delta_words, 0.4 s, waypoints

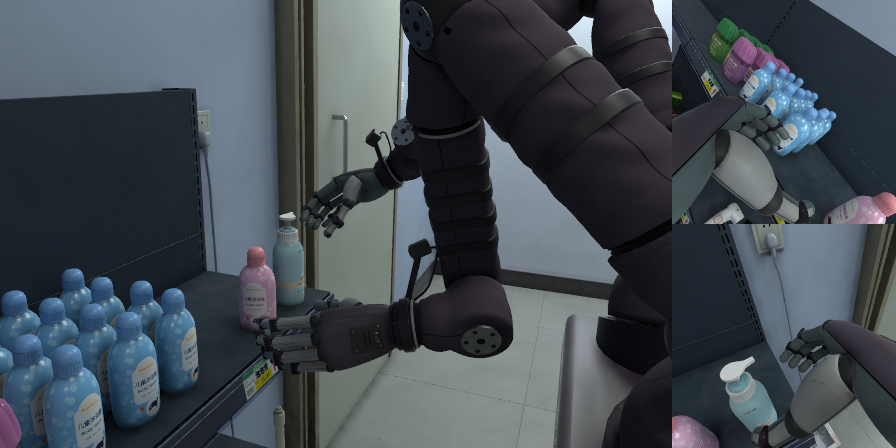R -32 285 1019, -63 71 -31, -45 -1 89, 85, tips 15 -8 140, 21 92 141, 4 92 141, -12 93 136, -27 95 121. L -56 328 707, -65 24 72, 74 0 67, 80, tips 15 6 140, 21 -89 141, 4 -89 141, -13 -90 136, -27 -93 121. Camera 1353, 0 27 96, 100 0 0

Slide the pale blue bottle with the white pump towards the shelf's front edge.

R right 60 up 24 away 29 tipaway 0 open 1t500500500i500501500m500501500r500500501l500500500 L near 1 open 1t500500500i500500500m500500500r500501500l500500500
